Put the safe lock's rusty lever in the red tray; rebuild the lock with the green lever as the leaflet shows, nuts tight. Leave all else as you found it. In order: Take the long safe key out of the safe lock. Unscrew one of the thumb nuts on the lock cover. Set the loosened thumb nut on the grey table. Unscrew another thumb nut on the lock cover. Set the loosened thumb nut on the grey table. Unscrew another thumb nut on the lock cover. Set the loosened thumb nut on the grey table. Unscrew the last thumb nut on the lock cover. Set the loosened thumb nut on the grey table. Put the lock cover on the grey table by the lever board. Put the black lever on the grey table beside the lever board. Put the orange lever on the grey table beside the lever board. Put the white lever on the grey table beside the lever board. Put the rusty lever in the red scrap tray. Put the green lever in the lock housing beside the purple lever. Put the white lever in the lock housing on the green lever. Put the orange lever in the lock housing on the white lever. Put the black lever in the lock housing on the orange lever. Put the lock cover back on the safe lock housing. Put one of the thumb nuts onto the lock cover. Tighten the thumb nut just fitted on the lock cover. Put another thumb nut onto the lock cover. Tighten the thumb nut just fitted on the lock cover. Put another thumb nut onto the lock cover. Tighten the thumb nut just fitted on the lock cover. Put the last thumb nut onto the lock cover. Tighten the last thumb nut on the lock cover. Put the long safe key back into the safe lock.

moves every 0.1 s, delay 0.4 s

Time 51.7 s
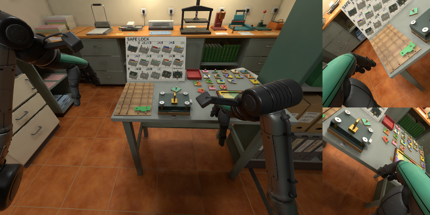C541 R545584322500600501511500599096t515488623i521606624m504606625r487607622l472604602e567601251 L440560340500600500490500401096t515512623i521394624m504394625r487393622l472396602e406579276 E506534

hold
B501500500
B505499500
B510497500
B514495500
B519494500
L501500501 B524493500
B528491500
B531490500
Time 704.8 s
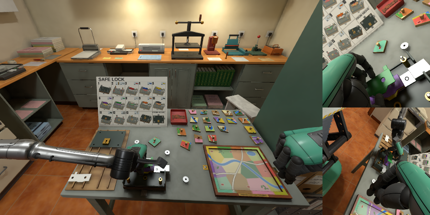C537 R573579289500600500400500508000t515559618i524548625m505540620r490542560l479541554e617577225 L481630327503600503495503400020t517478607i518431607m506455563r490457556l478458551e399553289 E506534

hold
hold
hold
L500500500
hold
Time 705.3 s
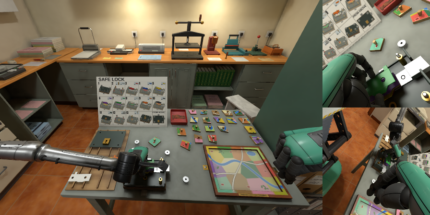C537 R573579289500600500400500508000t515559618i524548625m505540620r490542560l479541554e617577225 L482635327503600503495503400020t517478607i518431607m506455563r490457556l478458551e401554290 E506534

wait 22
L499500500499500498500
L498500500498500497500
L498501500
hold
L500501500
L501502500
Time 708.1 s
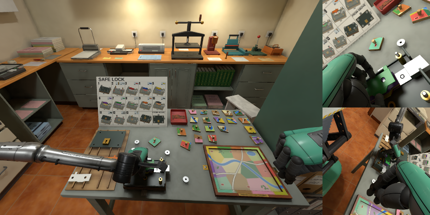C537 R573579289500600500400500508000t515559618i524548625m505540620r490542560l479541554e617577225 L482635327506600502495502400020t517478607i518431607m506455563r490457556l478458551e400554289 E506534

L500502500
L499502500
L499502500
Lt501491496i501509497m500500499
L500501500
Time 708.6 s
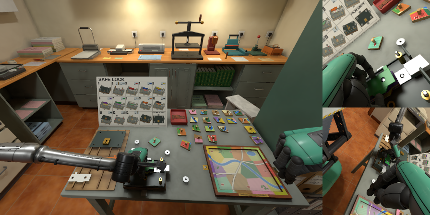C537 R573579289500600500400500508000t515559618i524548625m505540620r490542560l479541554e617577225 L482636327506600501495502400020t517478607i518431607m506455563r490457556l478458551e400555289 E506534

hold
hold
hold
hold
hold
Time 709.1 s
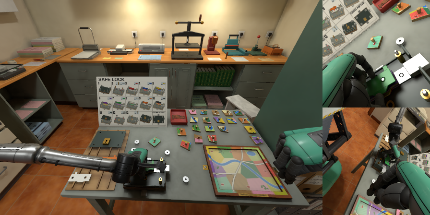C537 R573579289500600500400500508000t515559618i524548625m505540620r490542560l479541554e617577225 L482637327506600502495502400020t518477607i517430608m506455562r490457556l478458551e400555289 E506534

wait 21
L500500500
L500501500
L500503499
L500503499
hold
Lt500494498i501507498
Lt500498499i500503499
Lt500501500i500499500
Lt500502500
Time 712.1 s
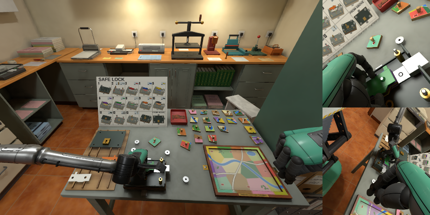C537 R573579289500600500400500508000t515559618i524548625m505540620r490542560l479541554e617577225 L482638327506600502495502400020t518477607i517430608m506455562r490457556l478458551e400556289 E506534

Lt500503500i500498500
Lt499504500i499495500m500501503r500501502l500501501
Lt499504500i499494499m500501506r500501504l501503503
Lt499503500m500500507l500501503
Li500498500m500500506r500501506l501501505
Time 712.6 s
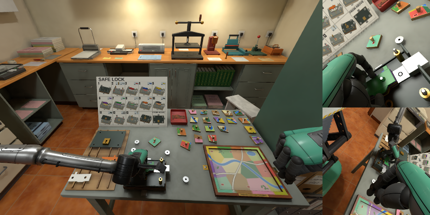C537 R573579289500600500400500508000t515559618i524548625m505540620r490542560l479541554e617577225 L482638326506600502495502400021t517478607i517429608m506455562r490457556l478458551e400556289 E506534

Lm500500505l501501504
Lm500501504r500501505l501501504
Lr500500502
Lr500500502l500500502
L500500500m500500501
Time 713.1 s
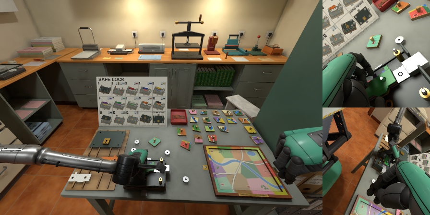C537 R573579289500600500400500508000t515559618i524548625m505540620r490542560l479541554e617577225 L482638326506600502495502400029t516483607i516423608m506456571r490459562l478460556e400556289 E506534

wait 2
L500493500
L500486500
L499482500
L498482500e495489498
L493486499e492489496
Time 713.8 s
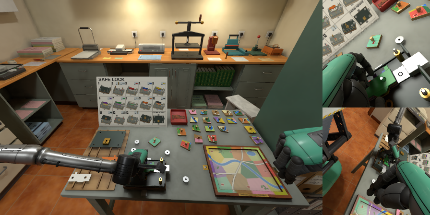C537 R573579289500600500400500508000t515559618i524548625m505540620r490542560l479541554e617577225 L482638326506600502495502400028t516483607i516423608m506457574r490459566l479461560e400555289 E506534

L486490499
L474496498500499501500
L464497498500498501500
L457500495499498502500
L455501494
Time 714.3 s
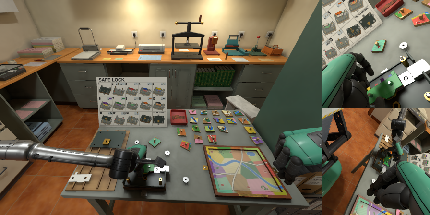C537 R573579289500600500400500508000t515559618i524548625m505540620r490542560l479541554e617578225 L480630326506600502495502400028t516483607i516423608m506457574r490459566l479461560e396551287 E506534

L455501494500498502500
L456502495500498502500t500499500i500501500
L457501495500498502500
L456501496500498502500
L458502496
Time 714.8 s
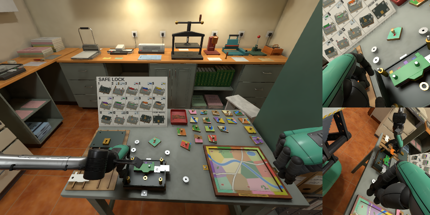C537 R573579289500600500400500508000t515559618i524548625m505540620r490542560l479541554e618577225 L459629324504600501498501400028t516483607i516423608m506457574r490459566l479461560e382547269 E506534

L462504497499499501500
L465508497
L467511497
L468513497
L470514497
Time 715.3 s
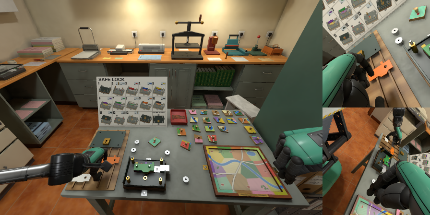C537 R573579289500600500400500508000t515559618i524548625m505540620r490542560l479541554e617577225 L437630322501600501501501400027t516482607i516424608m506457574r490459566l479461560e375543251 E506534

L473513497
L476511498
L484509499
L492507499
L497507499
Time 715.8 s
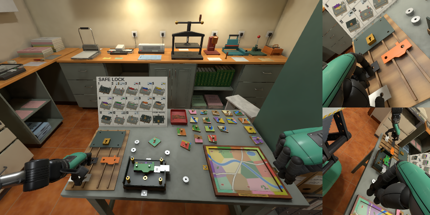C537 R573579289500600500400500508000t515559618i524548625m505540620r490542560l479541554e617577225 L420637320500600501501501400027t516482607i516424608m506457574r490459566l479461560e373541242 E506534

L498508499
L499508499
L500508500
L500508501
L501507501
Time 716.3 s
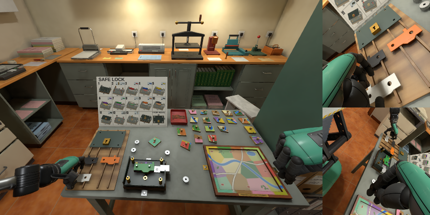C537 R573579289500600500400500508000t515559618i524548625m505540620r490542560l479541554e617577225 L414641320500600501501501400027t516482607i516424608m506457574r490459566l479461560e373541242 E506534

L500507500
L500507499
hold
hold
hold
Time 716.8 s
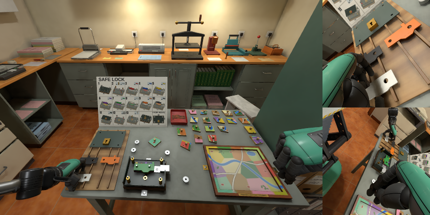C537 R573579289500600500400500508000t515559618i524548625m505540620r490542560l479541554e618577225 L414646320500600501501501400027t516482607i516424608m506457574r490459566l479461560e373542245 E506534

L500500500
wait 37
L500500501
L500501501t500497500i500503500
Lt500495500i500505500
Li501505500
Li501505500
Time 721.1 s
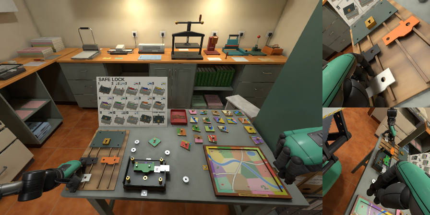C537 R573579289500600500400500508000t515559618i524548625m505540620r490542560l479541554e617577225 L414647319500600501501501400027t516482607i516424608m506457574r490459566l479461560e374543246 E506534

Li501505500
Lt500499500i500505500
Li500501500
Lt500497499i500503499m500500499r500500499l500500499
Lt501493498i501506497m500500497r500500497l500500497
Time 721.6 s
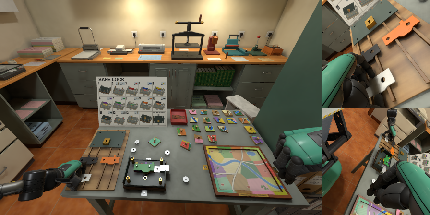C537 R573579289500600500400500508000t515559618i524548625m505540620r490542560l479541554e617577225 L414648320500600501501501400019t516477607i517430608m506457574r490459566l479461560e374543246 E506534

Lt501492497i502509496l501500497
Lm500500497r500500497
Lt501491497i502510496m500500497r500500497l501499498
Lm500500497l500500498
Lm500500497r500500497l500500498
Lm500500497l500500498
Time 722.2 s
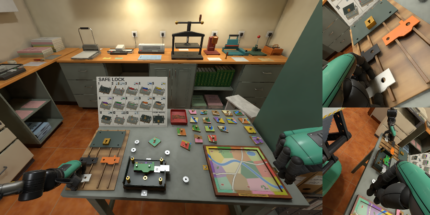C537 R573579289500600500400500508000t515559618i524548625m505540620r490542560l479541554e618577225 L414648320500600501501501400016t517476606i518433607m506457572r490459564l479461557e374543246 E506534

Lt501494499i501508498m500500497r499500497l500500498
L500500500t500498499i500504499m500499498r499499498l500499498
L500498500
L500497500t500498499m500500502r500499501l500499501
L500495500
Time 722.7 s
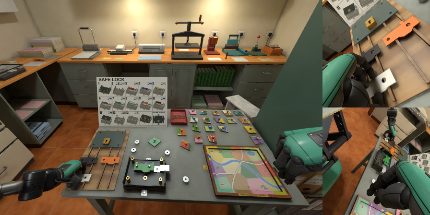C537 R573579289500600500400500508000t515559618i524548625m505540620r490542560l479541554e617577226 L414647320500600501501501400015t517474606i518433607m506457567r491460560l479460554e373543246 E506534

L500494500
L500494500m500500501r500500502l500501502
L501495500
hold
hold
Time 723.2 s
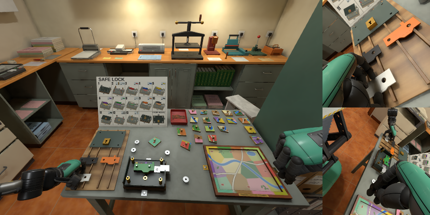C537 R573579289500600500400500508000t515559618i524548625m505540620r490542560l479541554e618577225 L414646320500600501501501400015t517474607i517433608m506456567r490459559l479459554e373542244 E506534

L499499500
hold
hold
L501492500
L501485501
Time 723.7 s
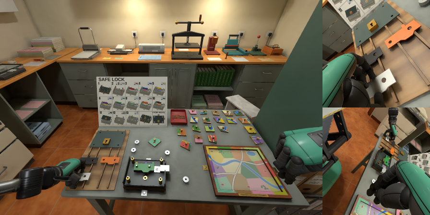C537 R573579289500600500400500508000t515559618i524548625m505540620r490542560l479541554e618577225 L414644320500600501501501400015t517474607i517433608m506456568r490459561l478460555e373542244 E506534

L502481501
L502480500
L502479500
L503480501
L506483501
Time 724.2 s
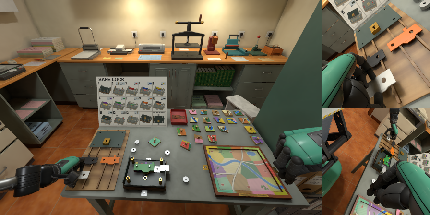C537 R573579289500600500400500508000t515559618i524548625m505540620r490542560l479541554e618577225 L414639320500600501501501400015t517474607i517433608m506456568r490459561l478460555e373541241 E506534

L511487500
L520492501500501500500
L530497501
L534499502500501500500
L535500503500502500500
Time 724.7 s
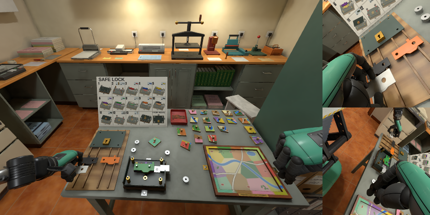C537 R573579289500600500400500508000t515559618i524548625m505540620r490542560l479541554e618577225 L417630320500600501501501400015t517474607i517433608m506456568r490459561l478460555e373539237 E506534

L535500503500502500500
L535500502500502500500
L534499502
L534498503501502500500
L534498503
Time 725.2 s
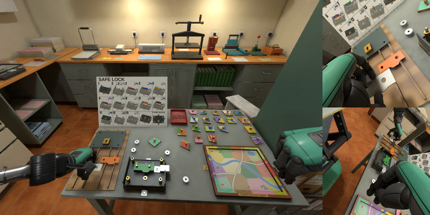C537 R573579289500600500400500508000t515559618i524548625m505540620r490542560l479541554e617577225 L434629321500600501499501400015t517474607i517433608m506456568r490459561l478460555e374542248 E506534

L533499503500501499500e513507530
L531500503
L529500504500501500500
L528500503
L528500504
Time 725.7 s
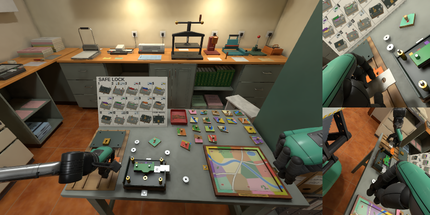C537 R573579289500600500400500508000t515559618i524548625m505540620r490542560l479541554e618577225 L452629323501600501496501400015t517474607i517433608m506456568r490459561l478460555e379547263 E506534

L529500504
L529500505
L528500505e522506524
L527500505e522505522
L523501504e519505517
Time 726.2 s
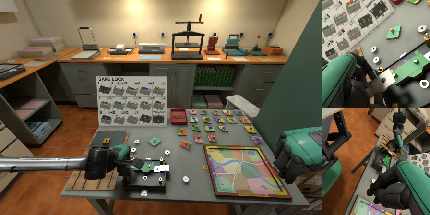C537 R573579289500600500400500508000t515559618i524548625m505540620r490542560l479541554e618577226 L467629325501600501495501400015t517474607i517433608m506456568r490459561l478460555e388552277 E506534

L517503502
L509504501
L504505501
L501507500
L501509500
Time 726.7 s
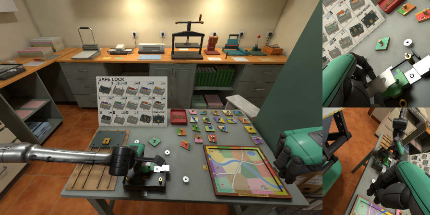C537 R573579289500600500400500508000t515559618i524548625m505540620r490542560l479541554e617577225 L480630327501600501495501400015t517474607i517433608m506456568r490459561l478460555e398555287 E506534

L500509500
L500508500
L500505500
hold
hold
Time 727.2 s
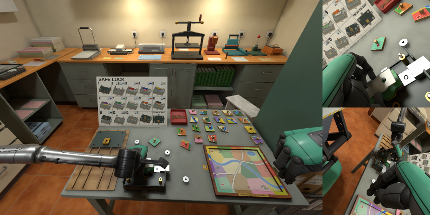C537 R573579289500600500400500508000t515559618i524548625m505540620r490542560l479541554e617577225 L481634328501600501495501400015t517474607i517433608m506456568r490459561l478460555e400557288 E506534

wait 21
Lt499498498m500500501
hold
hold
hold
hold
L500500499500499501500
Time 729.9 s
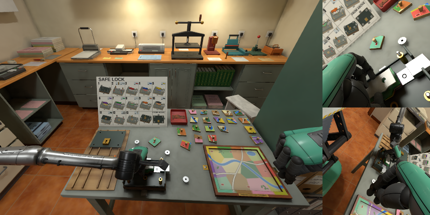C537 R573579289500600500400500508000t515559618i524548625m505540620r490542560l479541554e617577225 L481636328501600501495501400015t516474606i517433608m506456568r490459561l478460555e400558288 E506534

L501500498500499502500
L501501499
hold
L500502500
L501502499
L500502499
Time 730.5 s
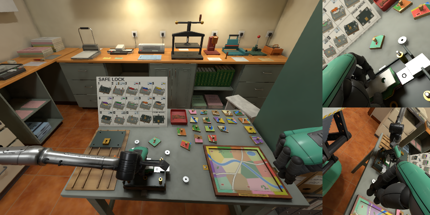C537 R573579289500600500400500508000t515559618i524548625m505540620r490542560l479541554e617577225 L481636327499600501496501400015t516474606i517433608m506456569r490459561l478460555e401559288 E506534

L500502500
hold
L500501500
hold
hold
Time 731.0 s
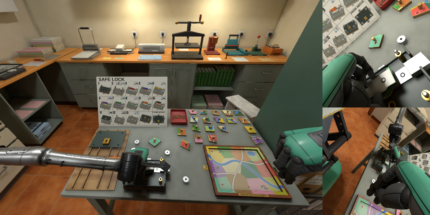C537 R573579289500600500400500508000t515559618i524548625m505540620r490542560l479541554e617577225 L481637327499600501496501400015t516474606i517433608m506456569r490459561l478460555e401559288 E506534

hold
hold
hold
hold
hold
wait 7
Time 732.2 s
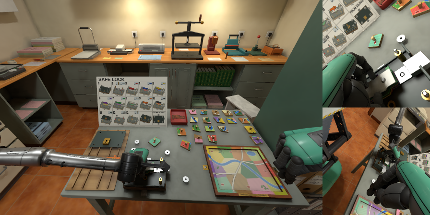C537 R573579289500600500400500508000t515559618i524548625m505540620r490542560l479541554e617577225 L481637327499600501496501400015t516474606i517433608m506456569r490459561l478460555e402559288 E506534

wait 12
L500500500
L500501500
hold
L500501500
hold
Lt500499500
L500500500i500501500
Lt500501500i500499500
Li500498500
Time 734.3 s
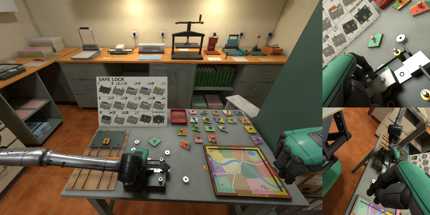C537 R573579289500600500400500508000t515559618i524548625m505540620r490542560l479541554e617577225 L481638327499600501496501400015t516474606i517433608m506456569r490459561l478460555e402560288 E506534

Lt500503500i500498500
Lt500503500i500497500
Lt499506500i499494500m500500501r500500501l500500501
Lt500504500m500500503r500500502l500500502
Lm500500504r500501503l501501502
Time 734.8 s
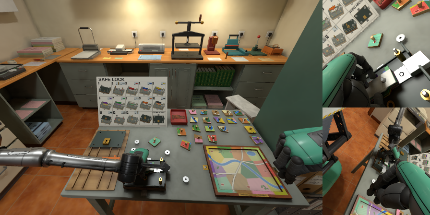C537 R573579289500600500400500508000t515559618i524548625m505540620r490542560l479541554e617577225 L481638327499600501496501400017t516476607i517431608m506456569r490459561l478460555e402560288 E506534

Lr500501503l501501503
Lm500500502r500500502l500500502
Lr500500502
Lm500500501l500500501
hold
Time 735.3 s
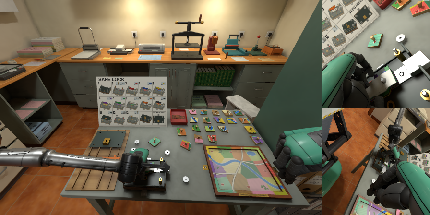C537 R573579289500600500400500508000t515559618i524548625m505540620r490542560l479541554e617577225 L481638327499600501496501400025t516481607i516425608m506456573r490460565l479461558e402560288 E506534

hold
L500492500
L499485500
L499481500
L497482500e495489500
L490487502
L482492506500499500500t500502500i500498500
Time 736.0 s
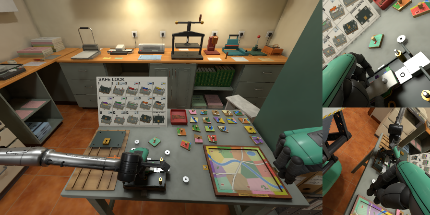C537 R573579289500600500400500508000t515559618i524548625m505540620r490542560l479541554e617577225 L481635327499600501496501400025t516481607i516425608m506456574r490460566l479461560e401558288 E506534

L472495510
L464497512500499499500t500502500i500498499
L458498513
L457500513500499500500i500499500e478487475
L462506512500499500500t500501500
